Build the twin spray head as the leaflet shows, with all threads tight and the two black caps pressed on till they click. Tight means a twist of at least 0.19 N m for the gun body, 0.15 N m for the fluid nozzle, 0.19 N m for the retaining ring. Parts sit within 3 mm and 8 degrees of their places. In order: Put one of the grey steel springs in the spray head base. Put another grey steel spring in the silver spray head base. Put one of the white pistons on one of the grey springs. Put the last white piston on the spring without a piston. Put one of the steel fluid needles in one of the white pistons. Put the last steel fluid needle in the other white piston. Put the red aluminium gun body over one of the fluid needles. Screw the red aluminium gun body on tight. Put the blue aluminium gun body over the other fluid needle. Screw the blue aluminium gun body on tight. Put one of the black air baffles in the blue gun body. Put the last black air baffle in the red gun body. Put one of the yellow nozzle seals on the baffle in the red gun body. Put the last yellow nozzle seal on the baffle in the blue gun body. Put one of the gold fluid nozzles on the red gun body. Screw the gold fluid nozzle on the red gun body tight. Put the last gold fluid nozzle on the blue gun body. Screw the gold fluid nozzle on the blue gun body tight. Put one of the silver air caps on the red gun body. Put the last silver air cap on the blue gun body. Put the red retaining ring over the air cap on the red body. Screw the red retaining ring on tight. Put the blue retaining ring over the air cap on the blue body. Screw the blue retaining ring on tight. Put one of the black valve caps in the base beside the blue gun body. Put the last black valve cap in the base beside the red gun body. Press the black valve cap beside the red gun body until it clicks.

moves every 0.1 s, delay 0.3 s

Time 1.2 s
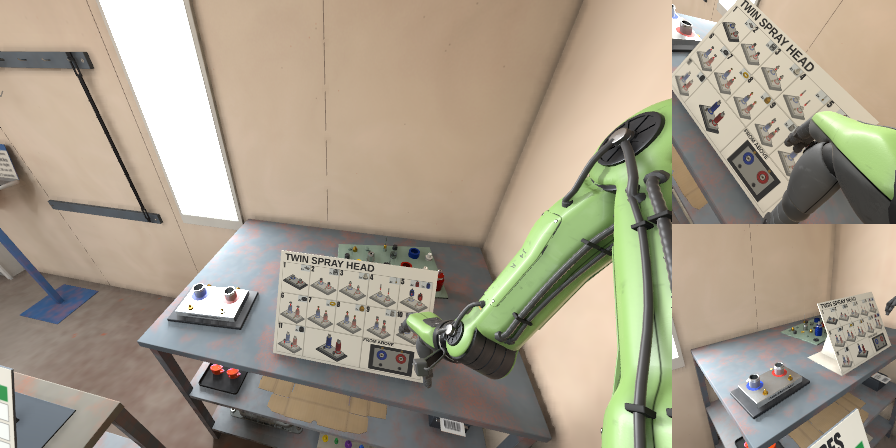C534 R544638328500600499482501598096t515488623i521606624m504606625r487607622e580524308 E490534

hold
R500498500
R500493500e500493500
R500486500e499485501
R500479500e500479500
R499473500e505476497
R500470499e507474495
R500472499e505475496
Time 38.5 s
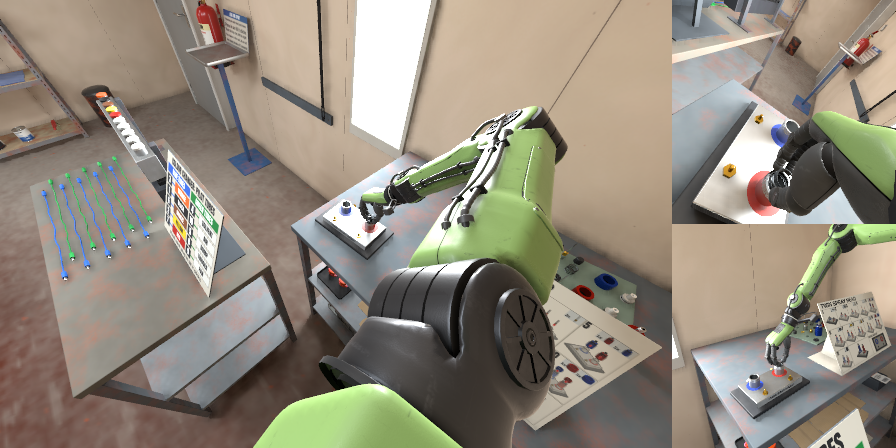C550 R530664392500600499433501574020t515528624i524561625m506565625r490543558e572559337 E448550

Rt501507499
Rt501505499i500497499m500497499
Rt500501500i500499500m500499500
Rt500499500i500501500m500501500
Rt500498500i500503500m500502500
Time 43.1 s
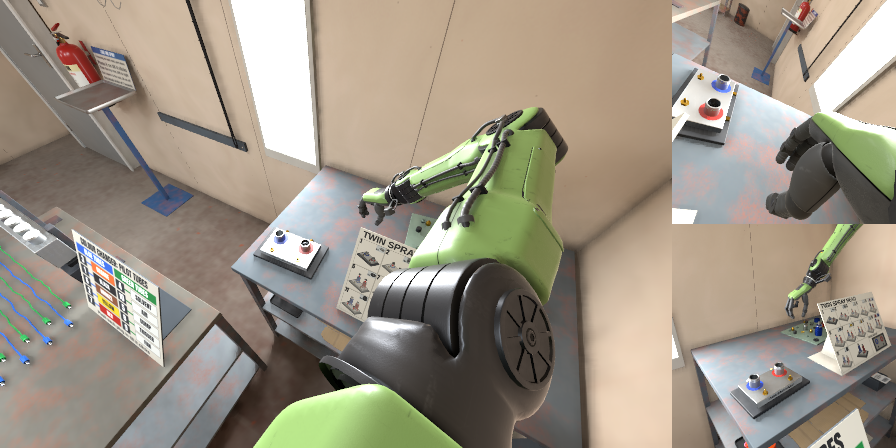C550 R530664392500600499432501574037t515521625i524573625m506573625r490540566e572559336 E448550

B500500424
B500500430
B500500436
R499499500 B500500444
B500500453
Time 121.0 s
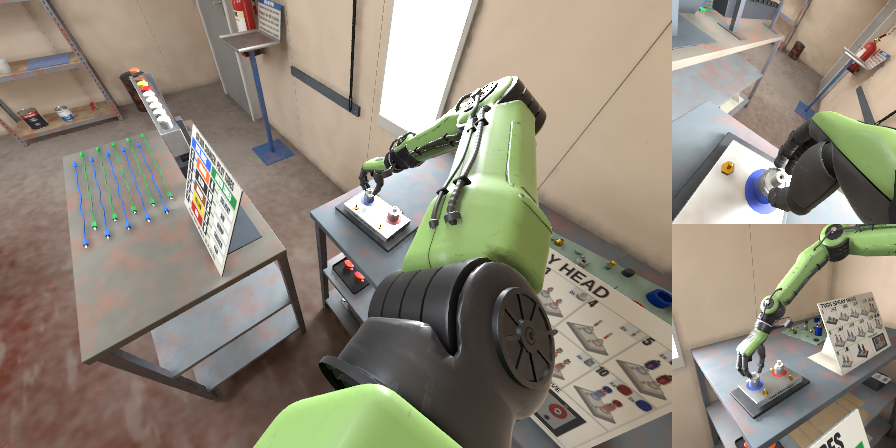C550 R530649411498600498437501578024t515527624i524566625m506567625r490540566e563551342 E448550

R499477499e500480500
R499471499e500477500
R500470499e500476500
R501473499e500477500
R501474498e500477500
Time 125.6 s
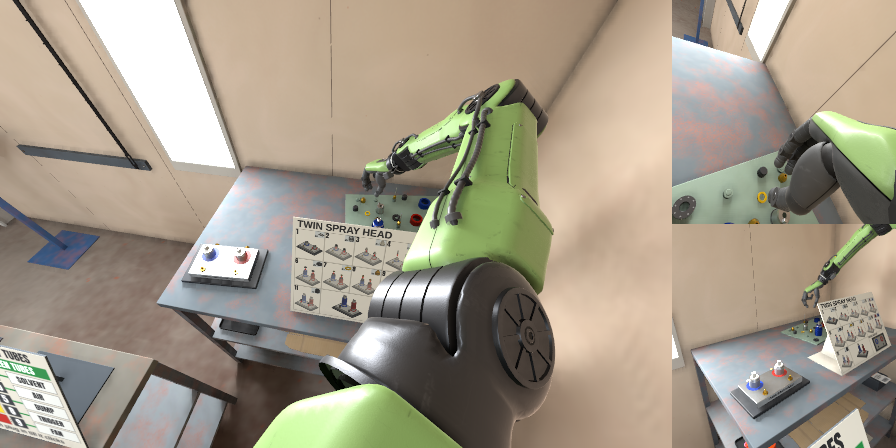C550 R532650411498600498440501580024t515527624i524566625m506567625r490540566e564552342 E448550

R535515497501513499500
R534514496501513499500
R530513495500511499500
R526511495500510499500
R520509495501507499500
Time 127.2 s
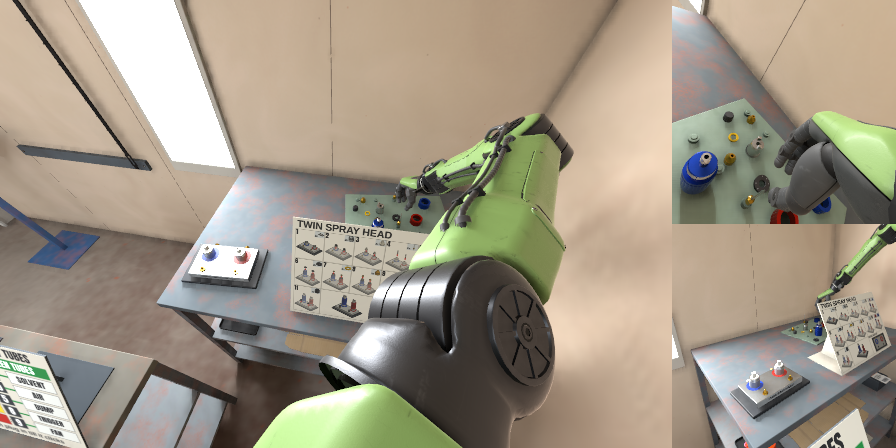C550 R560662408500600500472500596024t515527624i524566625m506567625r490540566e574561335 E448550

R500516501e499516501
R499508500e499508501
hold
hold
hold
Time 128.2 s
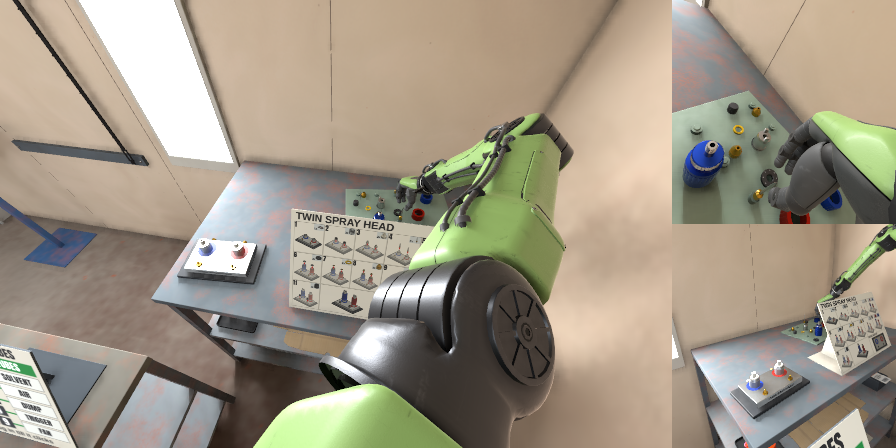C550 R560662407500600499472500596024t515527624i524566625m506567625r490540566e574561335 E448550

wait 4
R500500499
hold
R500500499
hold
hold
R500501499
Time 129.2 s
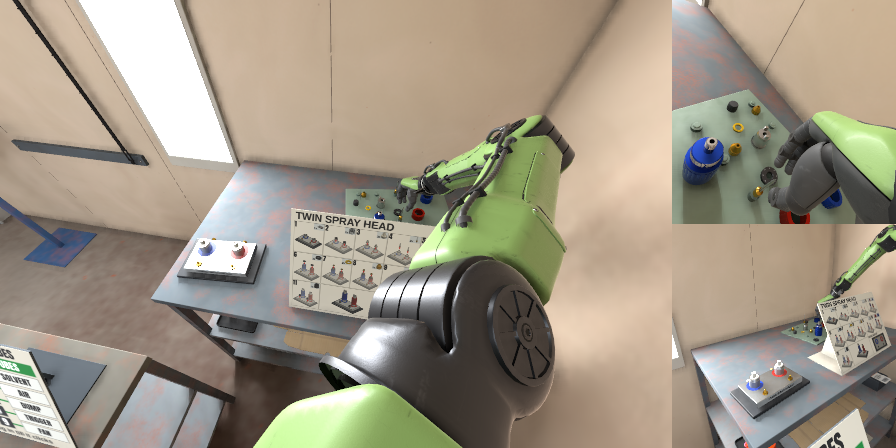C550 R561663407500600499472500596024t515527624i524566625m506567625r490540566e575561334 E448550

R500508500e500508500
R500517500e499517501
R500525501e500523500
R500528501e502525499
R500528501e502525498
R500524501e500523500
R500517502499500500500e497518503
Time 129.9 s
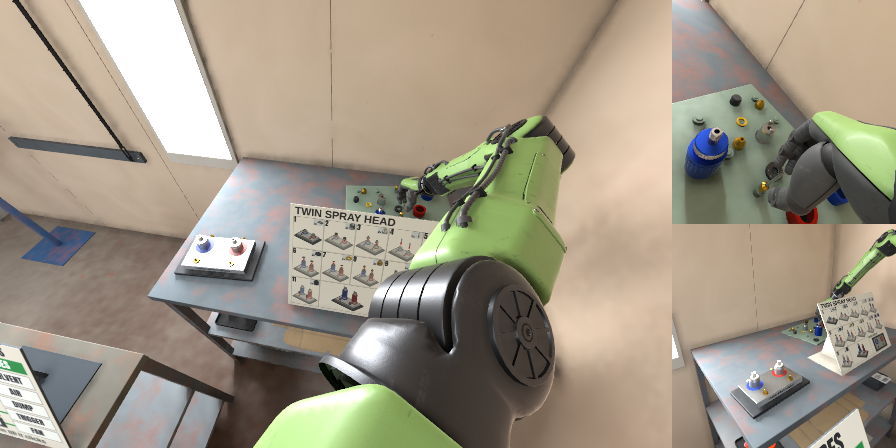C550 R561663407500600500472500596024t515527624i524566625m506567625r490540566e575563334 E448550

hold
hold
hold
hold
hold
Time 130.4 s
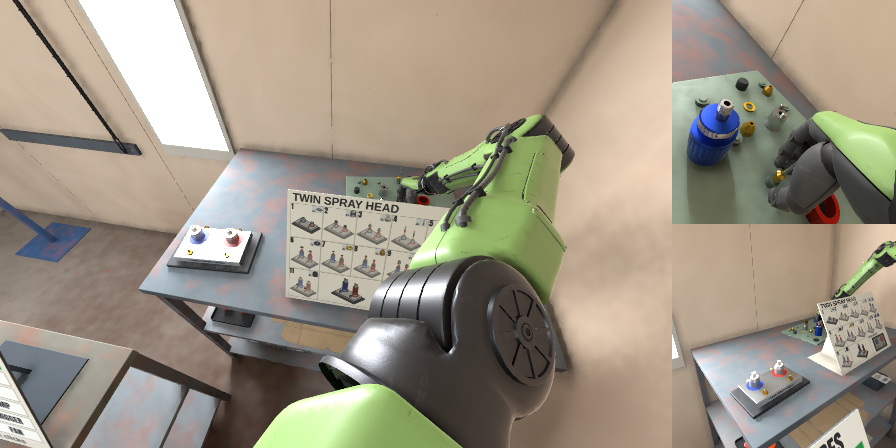C550 R561663407500600499472501596024t515527624i524566625m506567625r490540566e575561335 E448550

R498501499
R497501499
hold
hold
hold
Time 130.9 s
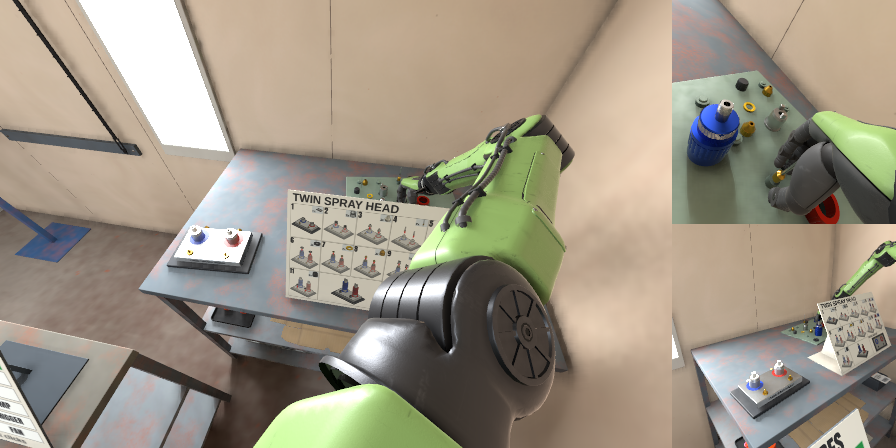C550 R561663407500600499472501596024t515527624i524566625m506567625r490540566e575561335 E448550

Rt500505500i500496500m500495500
hold
Rt500505500i500496500m500494500
Rt500505500i500496500m500494500
Rt500504500i500496500m500494500
Rt500505500i500496500m500494500
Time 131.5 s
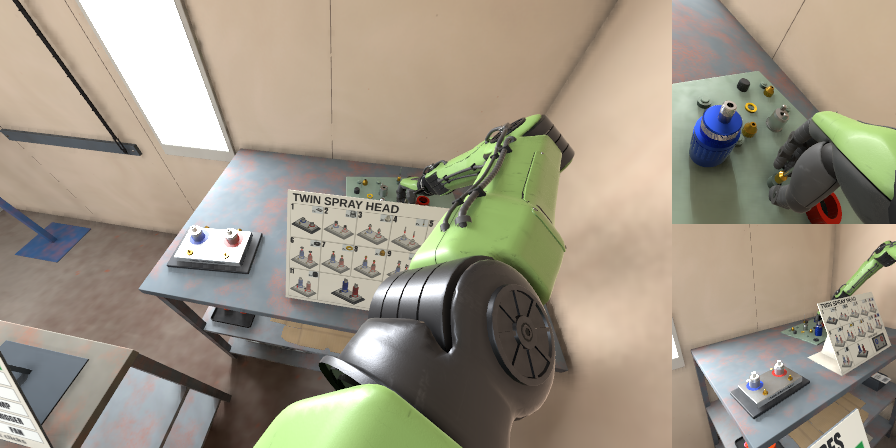C550 R560663407500600499472501596017t515531624i524563625m506563626r490540566e574561335 E448550

Rt500505500i500496500m500499499
Rt499500500i500496500m500500499
Ri500495500
Rt500505498i499499499m500496499
Rt501508498i499499499m500495499r500500498
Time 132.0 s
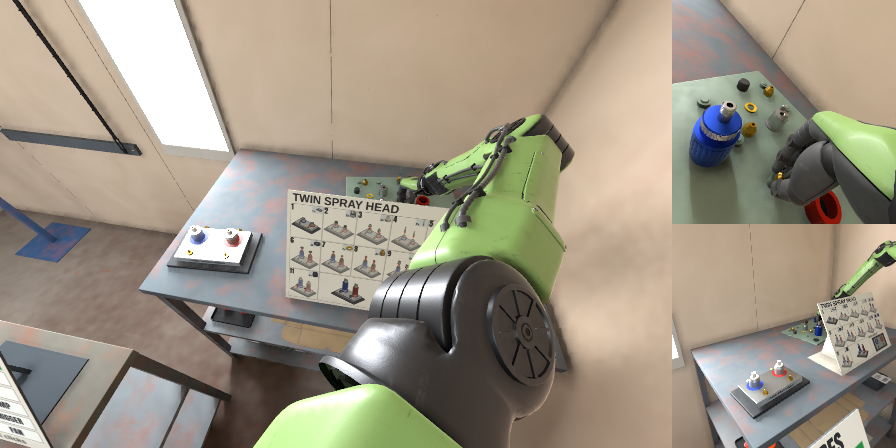C550 R560663407500600499472501596006t516536625i524558625m506556626r490540566e574561335 E448550

Rr500500497
Rt500506498i499498499r500500497
R500498499i499497499r500500497
R500494499e500494500
R500487499e500487500
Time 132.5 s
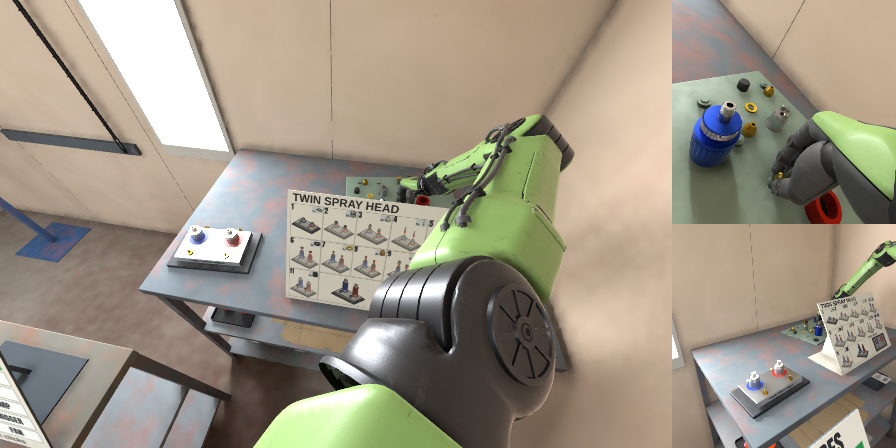C550 R560663407500600499472501596004t515537624i524557625m506556626r490540564e574561335 E448550

R500479499m500496498r500501498e500481500
R499473499e499476501
R499469499e497474502
R500470499r500501499e498475502
R500473498t499507498e499477500
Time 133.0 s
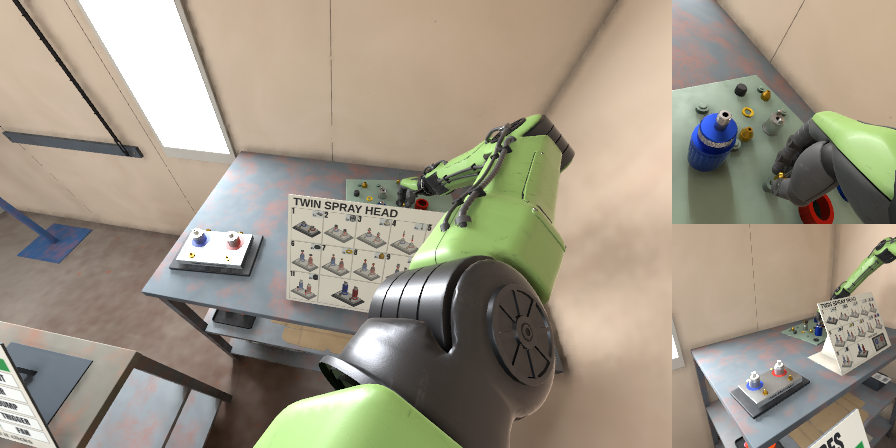C550 R560663407500600499472501596004t515537624i523556625m506556626r490540561e574561335 E448550

R500474497i500498499m499496498e500477500
R500473497e500477500
R500473497e500477500
R500474497e500477500
R500474497e500477500
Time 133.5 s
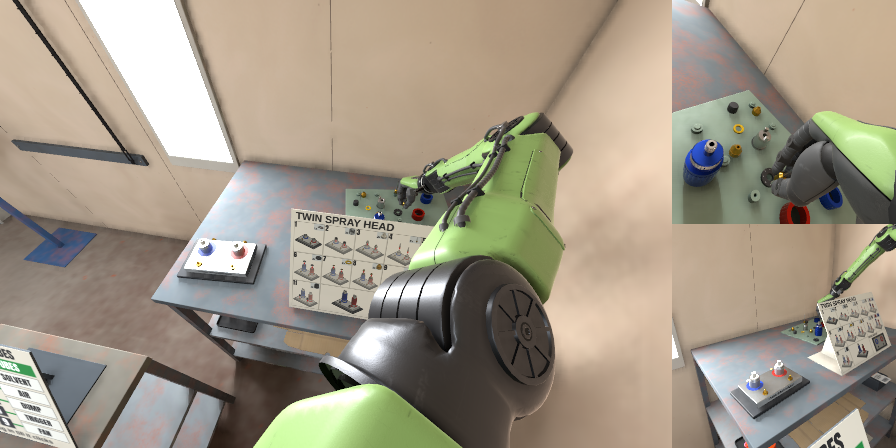C550 R560662407499600498472501596004t515537624i524556625m506556626r490542559e574561335 E448550

R500473497m500495498r500500499e500477500
R499475497i499497499e501477500
R499480497e502480498
R500488498e502488498
hold
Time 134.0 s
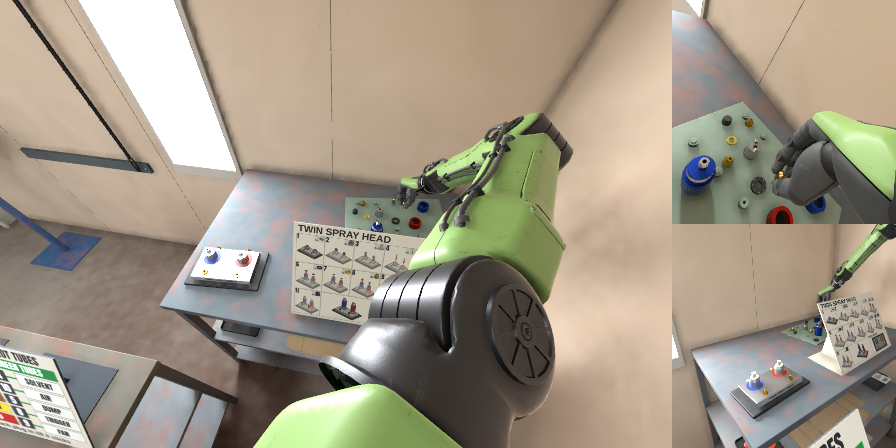C550 R560662407499600498472501596003t515538624i524557625m506556625r490542558e574561335 E448550

hold
hold
hold
hold
B500500502
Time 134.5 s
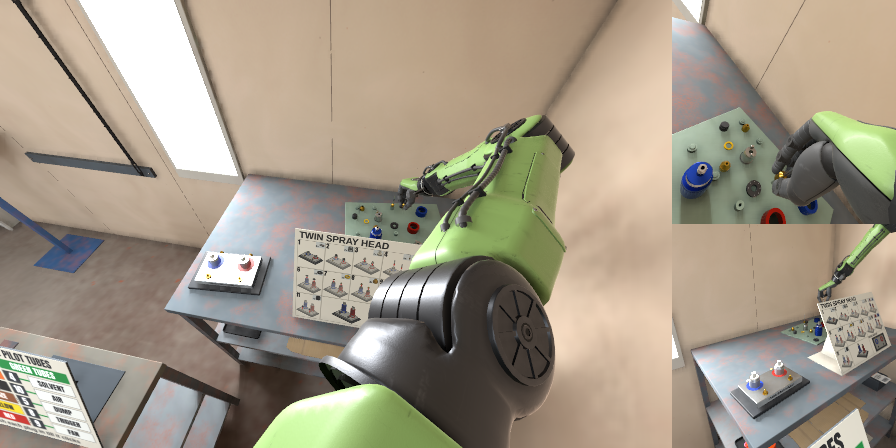C550 R560663407500600499472501596003t515538624i524557625m506555625r490542558e575561335 E448550

B500500510
B500500523
R498500500 B500500537
B500500549
R497499500 B500500559
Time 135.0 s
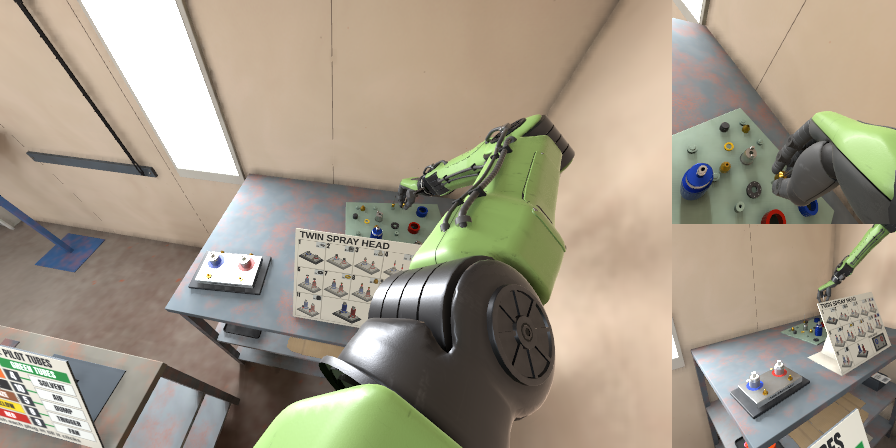C550 R560663407500600499472501596003t515538624i524557625m506555625r490542558e574561335 E448550

R498499500 B500500567
R498499500 B500500574
B500500578
Rm500495497 B500500580
B500500580
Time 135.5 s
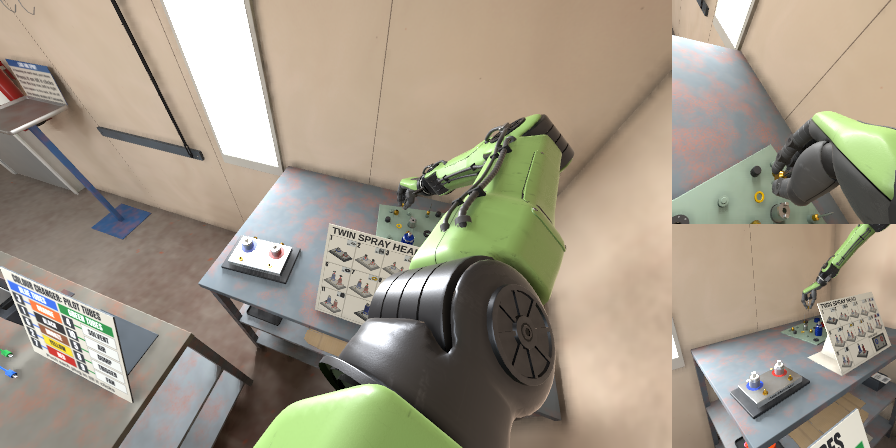C550 R560663407500600499472501596003t515538624i524557625m506555625r490542558e574561335 E448550

B500500578
B500500573
B500500566
B500500557
B500500546
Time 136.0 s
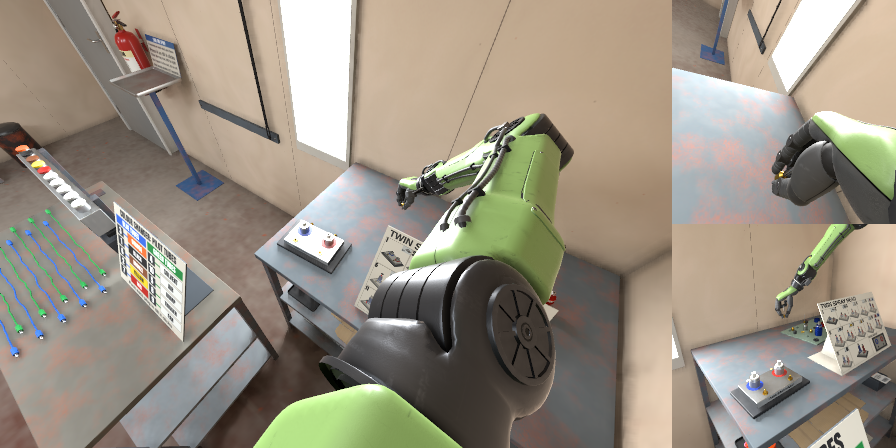C550 R560663407500600499472501596003t515538624i524556625m506555625r490542558e574561335 E448550

R501500499 B500500534
R502500499 B500500521
hold
R502500500
hold
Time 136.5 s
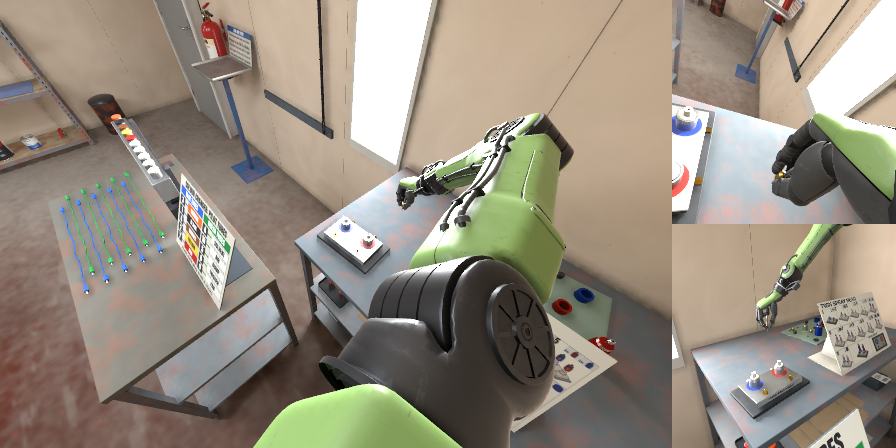C550 R560663407500600499472501596003t515538624i524556625m506555625r490542558e574561335 E448550

hold
R500499500
hold
hold
R499500499
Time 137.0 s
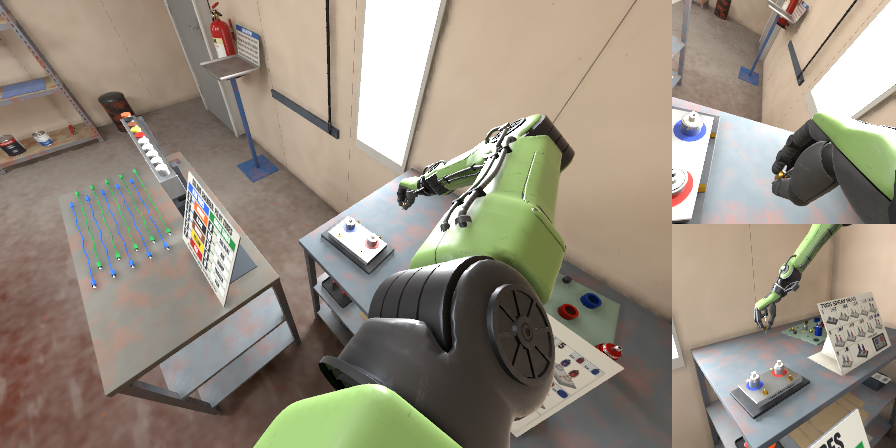C550 R560663407500600499472501596003t515538624i524556625m506555625r490542558e574561335 E448550

R496501497500498500500
R491502495500496500500
R486503492499494500500
R481505489499491500500
R476505486499489500500
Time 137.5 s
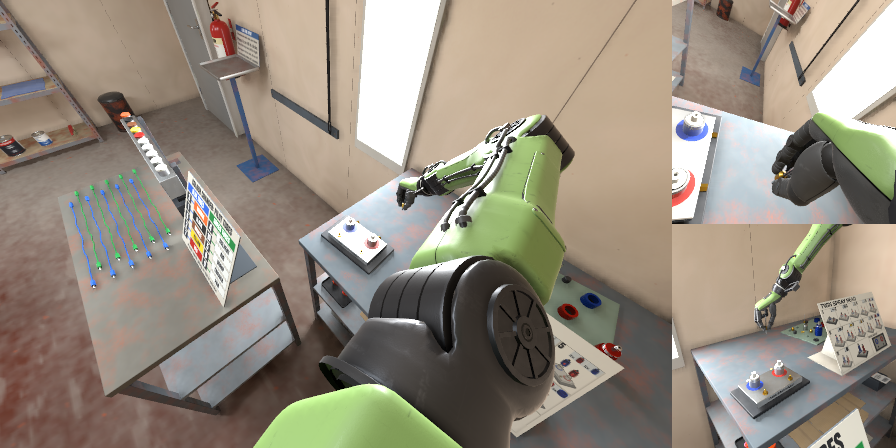C550 R559663406500600499470501596003t515538624i524556625m506555625r490542558e574561335 E448550

R473505484500488500500
R471503484500487500500
R471502484500487500500t498506499i500498500
R473501485500488500500
R477501486501489500500
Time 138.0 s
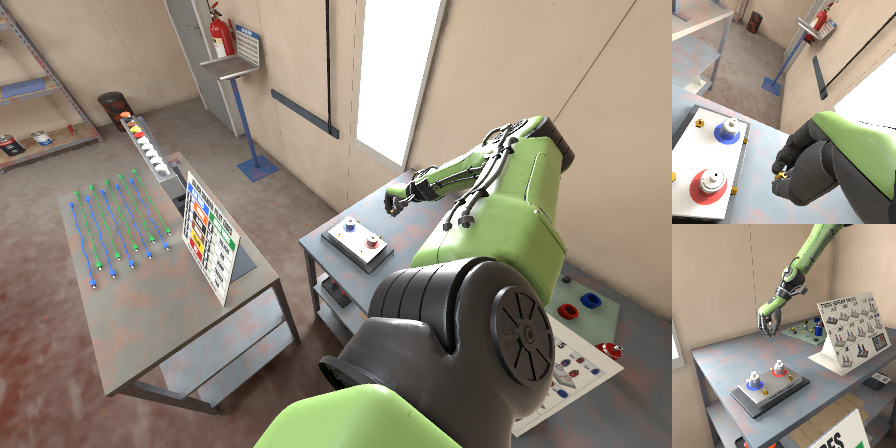C550 R548666400500600498454502589003t515538624i524556625m506555625r490542558e575562334 E448550

R483501489501492501500
R489500492500495501500t500504498i499499499m500497499
R495500496500497501500r500500501
R498500498
R500500500500500500500
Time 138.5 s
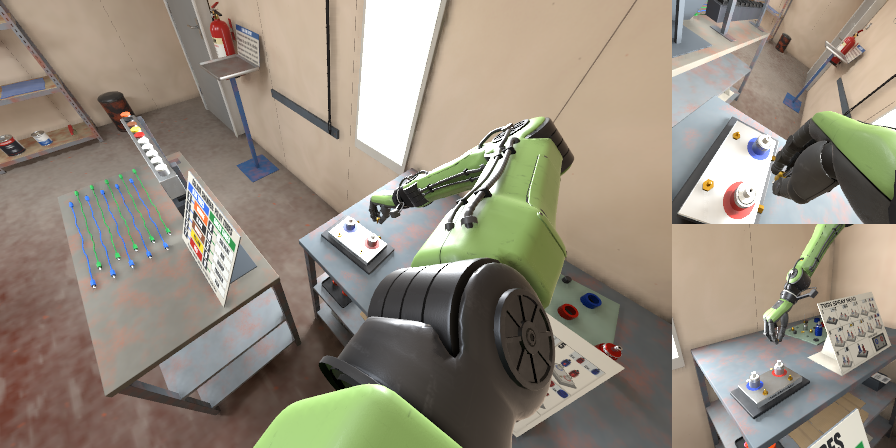C550 R536667393500600499439501579003t514538625i524556625m506555625r490542558e575562334 E448550

R500499500
hold
R500500499
R500505499e500505500
R500513500e500513500
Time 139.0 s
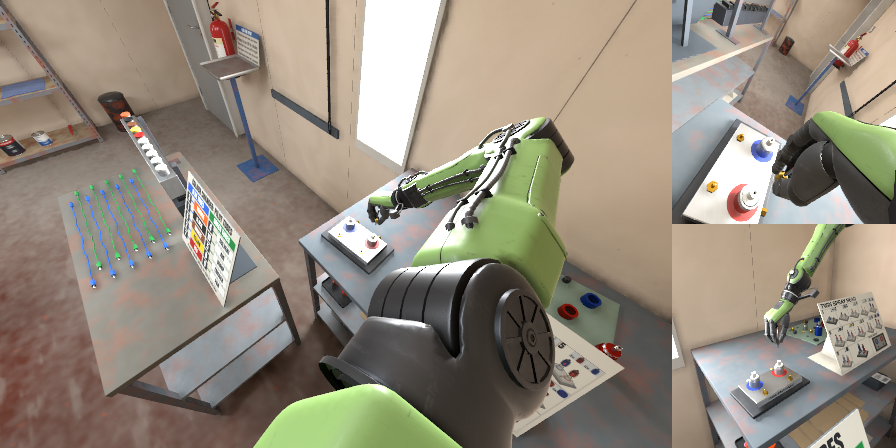C550 R535667392500600499437501578003t514538624i524557625m506555625r490542559e575562334 E448550

R499520500e500520500
R499522501e499522501
R499518501e499518501
R500509500
hold
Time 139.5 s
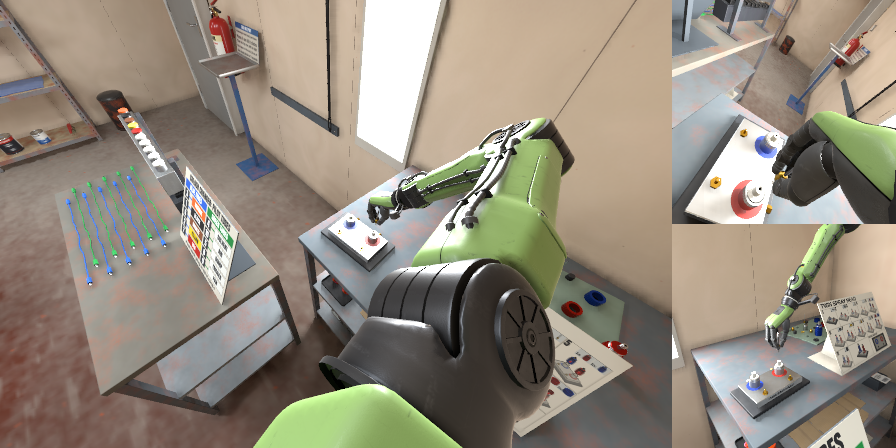C550 R535667392500600499437501578003t514538624i524557625m506555625r490542559e575561334 E448550

R500499499
hold
hold
R499499500
R498499500
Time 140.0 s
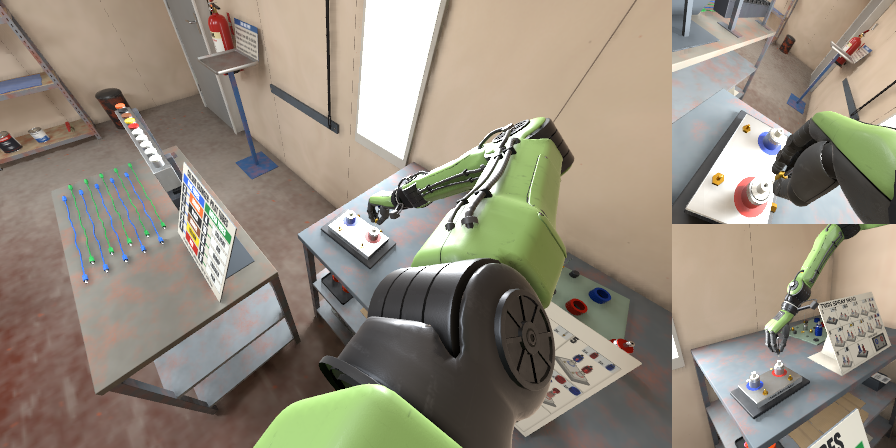C550 R535667392500600499437501578003t514538624i524557625m506555625r490542559e575562334 E448550

hold
hold
hold
hold
R500504500e500504500
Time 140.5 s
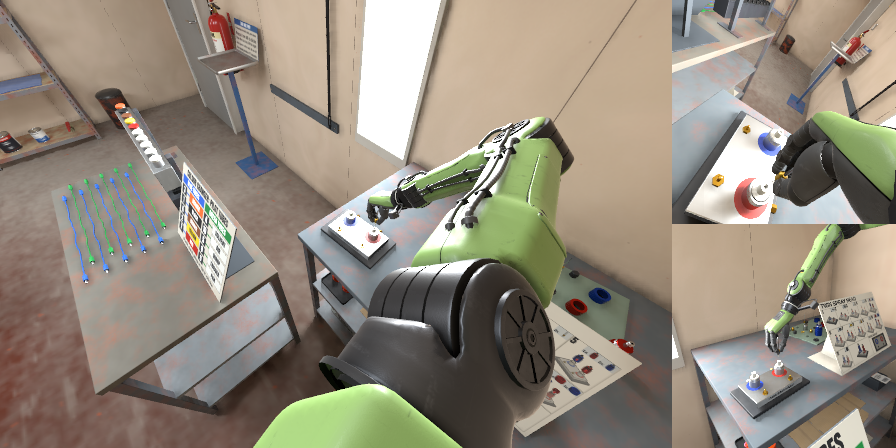C550 R535667392500600499437501578003t514538624i524557625m506555625r490542559e575562334 E448550

R500510500e500510500
R500512500e500512500
R500507500e500507500
hold
hold
hold
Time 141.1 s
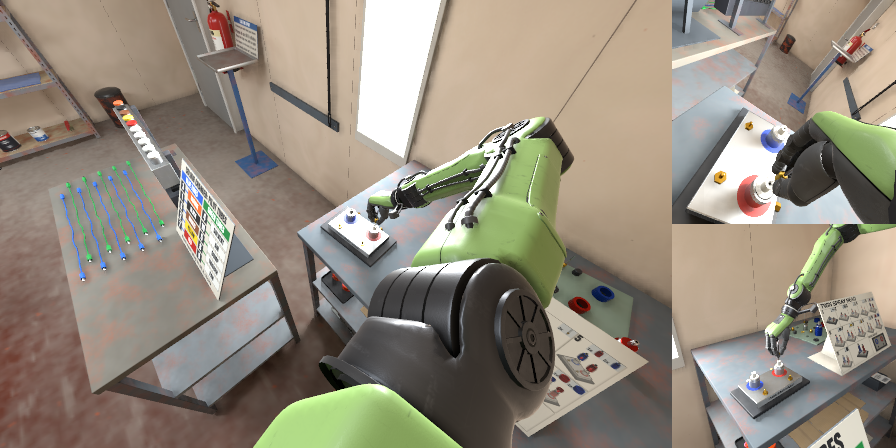C550 R535667392500600499437501578003t514538624i524557625m506555625r490542559e575561334 E448550

hold
R499500500
hold
R499500499
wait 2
R500500500
